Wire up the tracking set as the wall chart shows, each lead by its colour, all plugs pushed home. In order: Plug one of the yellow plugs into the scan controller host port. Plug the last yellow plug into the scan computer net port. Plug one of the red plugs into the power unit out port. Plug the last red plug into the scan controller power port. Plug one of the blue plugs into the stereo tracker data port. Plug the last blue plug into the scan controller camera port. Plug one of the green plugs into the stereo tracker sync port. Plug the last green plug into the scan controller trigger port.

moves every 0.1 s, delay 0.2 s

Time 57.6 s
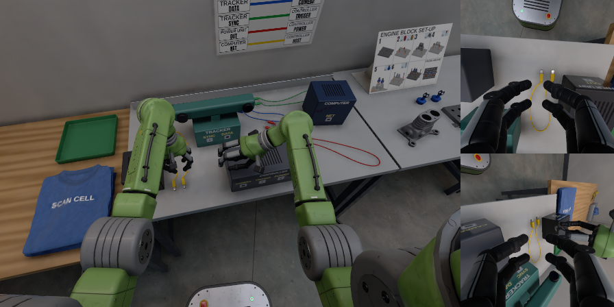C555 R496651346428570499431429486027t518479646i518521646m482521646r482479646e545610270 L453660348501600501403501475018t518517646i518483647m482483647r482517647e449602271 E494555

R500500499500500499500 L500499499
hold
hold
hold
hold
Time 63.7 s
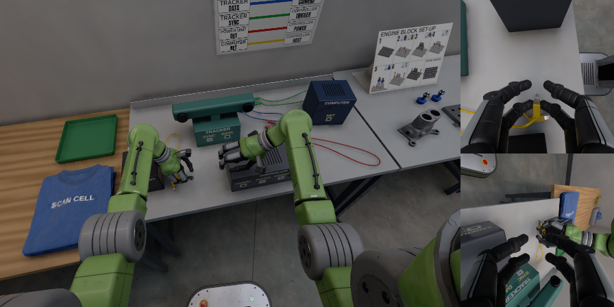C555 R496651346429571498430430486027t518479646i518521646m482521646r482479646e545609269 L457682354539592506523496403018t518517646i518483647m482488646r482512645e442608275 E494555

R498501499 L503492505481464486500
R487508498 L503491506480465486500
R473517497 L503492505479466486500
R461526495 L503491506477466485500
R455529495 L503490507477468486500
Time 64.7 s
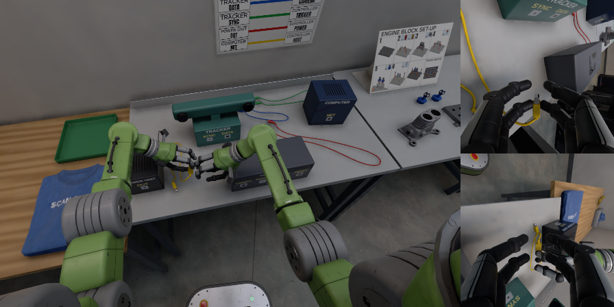C555 R473666344430571498429431486027t518479646i518521646m482521646r482479646e539614271 L461673361569572510572431499018t518517646i518483647m482488646r482511645e436601283 E494555

hold
R500499499
hold
R495502499
R488508499498502499500
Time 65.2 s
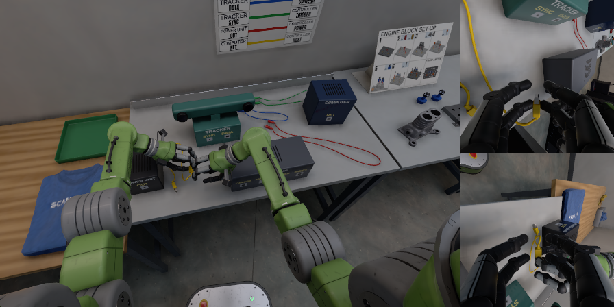C555 R472666344430571499429431486027t518479646i518521646m482521646r482479646e538615271 L461673361569572510572431500018t518517646i518483647m482488646r482511645e435601284 E494555

R483513498498503498500 L500499499
R483514498498503498500
R486512498
R489510499
R493507499
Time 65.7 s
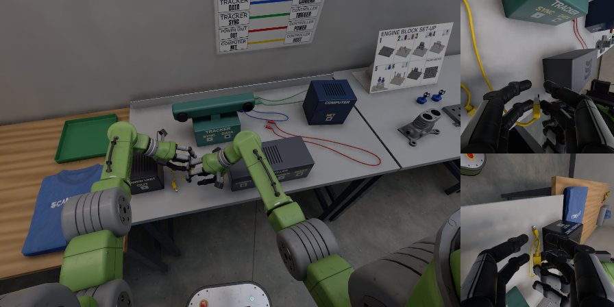C555 R466671344432573499427432490027t518479646i518521646m482521646r482479646e536616273 L461673361569572510572431500018t518517646i518483647m482488646r482511645e436601283 E494555

R497503499
hold
hold
hold
hold
hold
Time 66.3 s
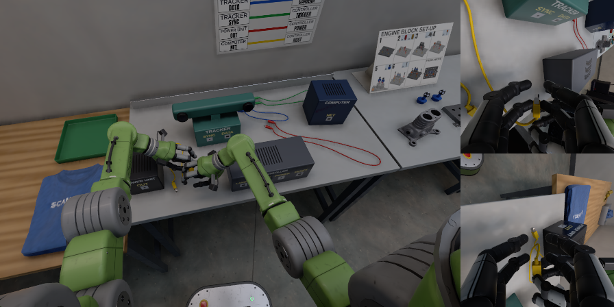C555 R463674344432573499427432490027t518479646i518521646m482521646r482479646e535616273 L461673361569572510572431500018t518517646i518483647m482488646r482511645e436601283 E494555

R502500499
hold
R501499499
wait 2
R500500501
R500501502
hold
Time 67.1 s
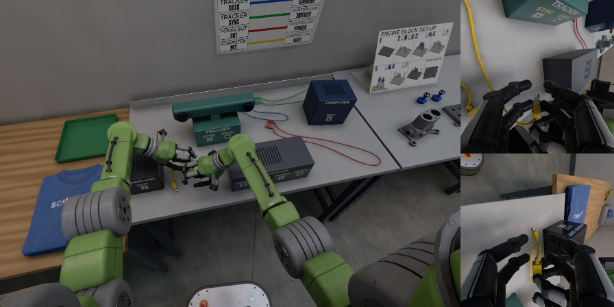C555 R463674344432573499427432490027t518479646i518521646m482521646r482479646e535616273 L461673361569572510572431500018t518517646i518483647m482488646r482511645e436601283 E494555

hold
R500499499
hold
Rt500487500i500510500m500490500r500510500
Rt500484500i500514500m500484495r500516495
Ri500514500m500483494r500517494
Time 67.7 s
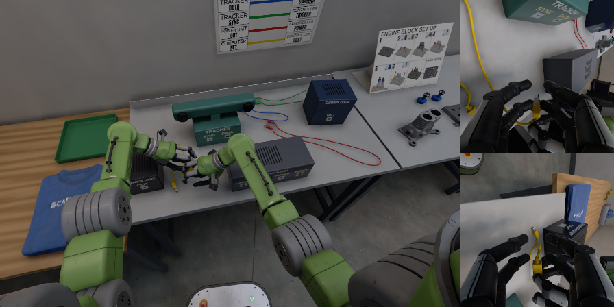C555 R463674344432573499427432490028t518478646i518521646m482521646r482479646e535616274 L461673361569572510572431500018t518517646i518483647m482488646r482511645e436601283 E494555

Rt500494500i500509500m500484493r500516493
Rm500484492r500516492
Rm500483491r500517491
Rm500484491
hold
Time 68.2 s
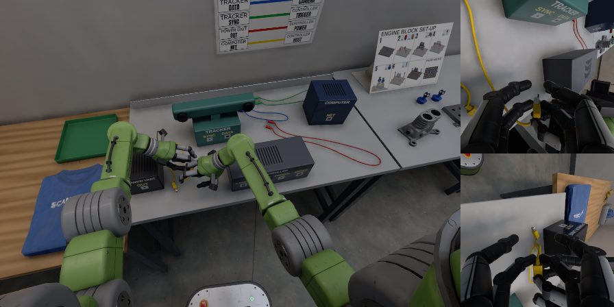C555 R463674344432573499427432491058t518463646i518537647m482509643r482491643e535616274 L461673361569572510572430500018t518517646i518483647m482488646r482512645e436601283 E494555

hold
Rr500516492
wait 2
Lm500492500r500510500
Lm500490499r500508498
Lr500508498
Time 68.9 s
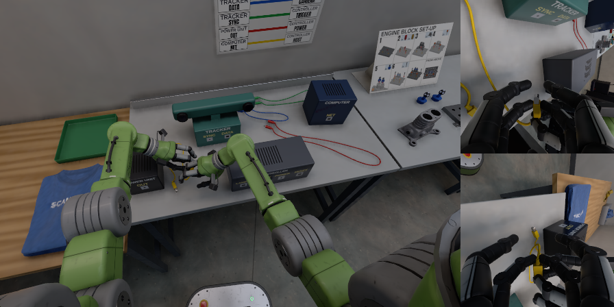C555 R463674344432573499427432491059t518463646i518537647m482509643r482492643e535616274 L461673361569572510572430500018t518517646i518483647m482488646r482512645e436601283 E494555

Lm500496500r500505500
Lm500501501r500501502
Lm500503502r500498503
hold
hold
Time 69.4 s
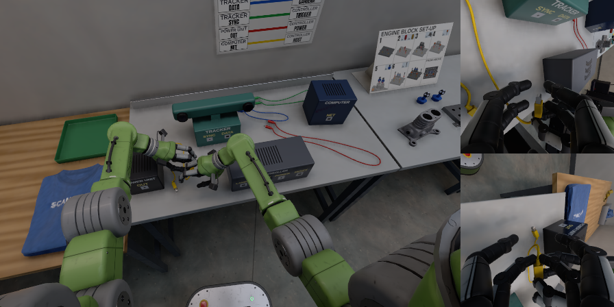C555 R463674345432573499427432490059t518463646i518537647m482509643r482492643e535616274 L461673361569572510572431500018t518517646i518483647m482480645r482521645e436601283 E494555

Lr500499501
hold
hold
hold
hold
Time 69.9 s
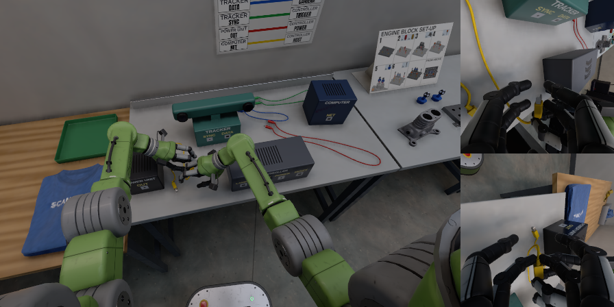C555 R463674344432573499427432490059t518463646i518537647m482509643r482492642e535616274 L461673361569572510572431500018t518517646i518483647m482482647r482518647e436601283 E494555

hold
hold
hold
hold
hold
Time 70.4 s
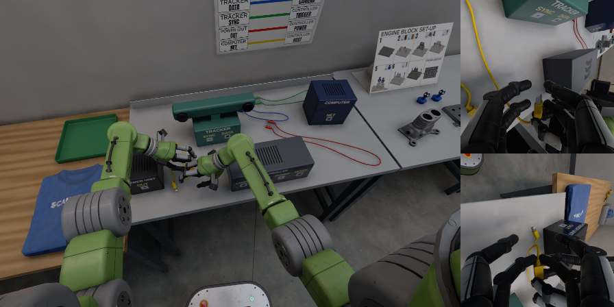C555 R463674344432573499427432490059t518463646i518537647m482509643r482492642e535616274 L461673361569572510572431500018t518517646i518483647m482482647r482518647e436601283 E494555

hold
hold
hold
hold
hold
hold
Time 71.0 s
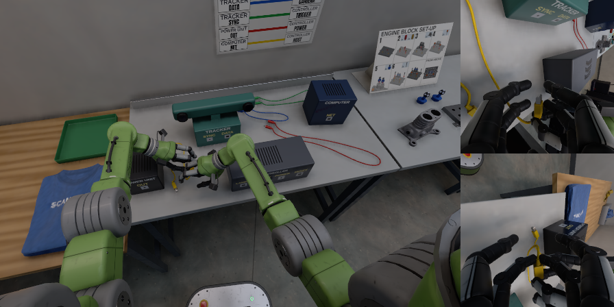C555 R463674344432573499427432490059t518463646i518537647m482509643r482492642e535616274 L461673361569572510572431500018t518517646i518483647m482482647r482518647e436601283 E494555

hold
hold
hold
hold
Re500499501 L492491498e497505498
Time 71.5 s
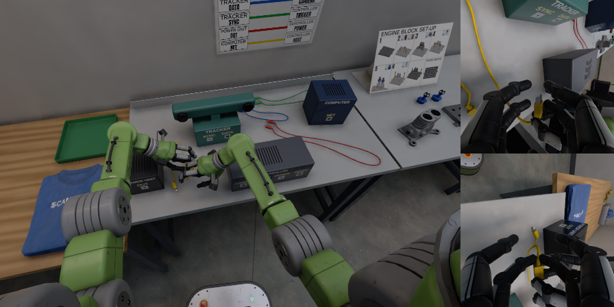C555 R463674344432573499427432491059t518463646i518537647m482509643r482492642e535616274 L461673361569572510572431500018t518517646i518483647m482482647r482518647e436601283 E494555

Re500498501 L481482496e493507495
L470477494
R501498499500500499500 L463476494
R503494506500500494500 L458478494
R505490512499500489500 L457482494
